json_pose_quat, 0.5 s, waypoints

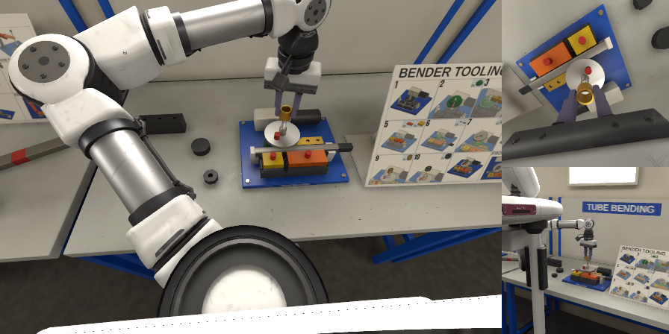R 644 -120 154, 0 0 -100, 26 97 0, 29. Base. Head -4 56. Camera 241 -5 514, 56 -4 -83, -7 -100 0
{"arm": {"position": [0.644, -0.120, 0.154], "rotation": [0.000, -0.132, -0.991, 0.002], "gripper": 0.029}, "base": [0.000, 0.000, 0.000], "head": [-0.069, 0.979]}

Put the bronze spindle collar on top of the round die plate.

{"arm": {"position": [0.644, -0.121, 0.139], "rotation": [-0.001, -0.133, -0.991, 0.002], "gripper": 0.016}}
